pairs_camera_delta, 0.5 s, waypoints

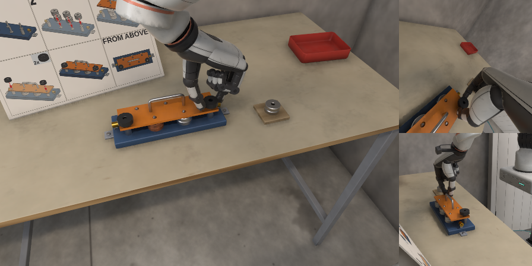R 26 -80 682, 1 72 69, 85 -37 38, 15, tips 22 41 177, 22 92 178, 10 62 91, -14 58 81, -31 58 74. Camera 507, 0 -70 -72

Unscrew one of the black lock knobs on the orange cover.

position x=-1 y=+0 z=+0 rotation rx=-0.1 ry=-9.7 rz=-9.5 grip=-15 thumb thumb_x=+1 thumb_y=+10 thumb_z=-2 index index_x=+1 index_y=-9 index_z=-2 middle middle_x=+0 middle_y=+3 middle_z=-2 ring ring_x=-1 ring_y=+3 ring_z=-3 little little_x=+0 little_y=+1 little_z=-1
